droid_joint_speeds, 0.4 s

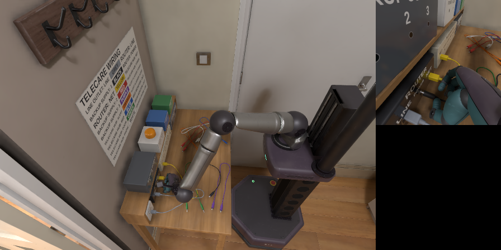R joints -20 72 22 71 96 -68 2, 650 199 824, 54 3 -84, 6 -100 0, 8, tips 18 30 106, 18 63 108, 7 43 74, -10 40 66, -21 39 59. Torso joints 728. Base. Camera 394 685 1845, 14 -67 -73, -99 -13 -6

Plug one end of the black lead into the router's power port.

[-0.01, 0.07, -0.02, -0.06, -0.03, 0.02, 0.03, 0.96, 0.001, 0.013, -0.001, 0.002, -0.014, 0.000, 0.000, 0.000, 0.000, 0.000, 0.000, 0.000, 0.000, 0.000, 0.000, 0.000, 0.000, 0.000, 0.000]
